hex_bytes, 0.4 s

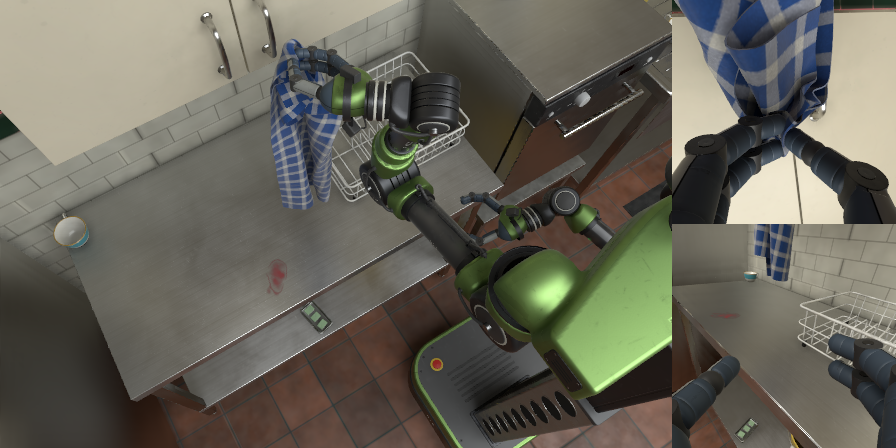R 295 1277 586, -95 18 24, 21 -19 96, 70, tips 0 -44 145, 12 43 147, -12 43 147. L -77 704 601, -70 20 69, -71 -21 -67, 0, tips 0 8 145, 12 -7 146, -12 -7 147. Camera 2360, -2 91 41, 100 3 0

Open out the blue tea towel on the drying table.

8ED73E95282A96097871A80080080080080080080080080074F8DC7D07A37B9749FFF800800800800800800800800800
